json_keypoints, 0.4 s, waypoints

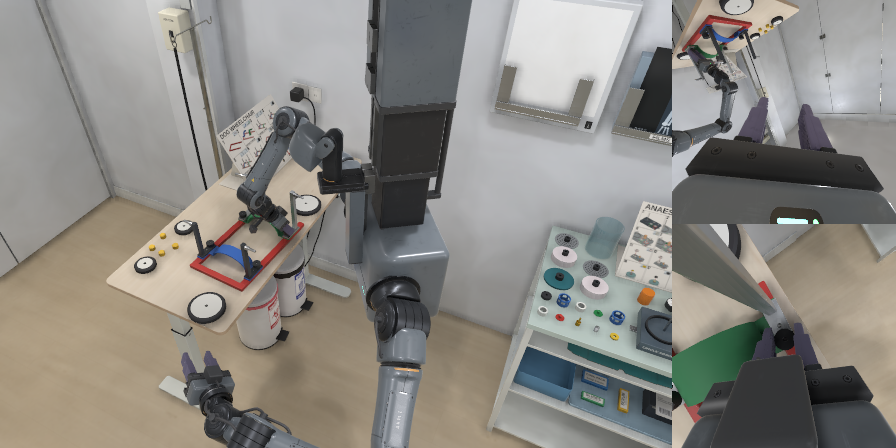R 264 -545 937, -43 -26 -87, -53 85 1, 29. L 514 200 1219, 37 -92 -16, 85 26 45, 44. Base. Camera 284 913 2228, -11 -74 -66, -99 15 -1
{"right": {"points": [315.2, -514.0, 1041.1, 276.6, -565.8, 937.0, 250.7, -524.4, 937.5]}, "left": {"points": [470.2, 309.9, 1238.9, 541.6, 208.4, 1233.9, 487.1, 191.7, 1205.0]}, "base": [0.0, 0.0, 0.000]}

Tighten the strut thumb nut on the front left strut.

{"right": {"points": [324.7, -547.6, 1042.1, 263.0, -573.6, 938.2, 266.5, -514.9, 938.2]}, "left": {"points": [470.6, 309.8, 1239.3, 542.0, 208.3, 1234.1, 487.5, 191.6, 1205.2]}}
